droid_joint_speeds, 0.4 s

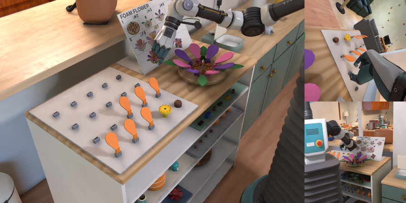R joints 33 41 76 64 -79 -71, 557 -464 140, 28 -17 -94, 55 84 1, 16, tips 15 25 124, 15 69 125, 6 43 74, -10 40 66, -21 39 59. Torso joints 397. Base. Camera 982 618 774, -27 -76 -59, -94 34 -2

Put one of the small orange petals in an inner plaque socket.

[0.21, -0.32, -0.07, -0.46, 0.00, 0.38, 0.84, 0.000, 0.000, 0.000, 0.000, 0.000, 0.000, 0.000, 0.000, 0.000, 0.000, 0.000, 0.000, 0.000, 0.000, 0.000, 0.000, 0.000, 0.000, 0.000]
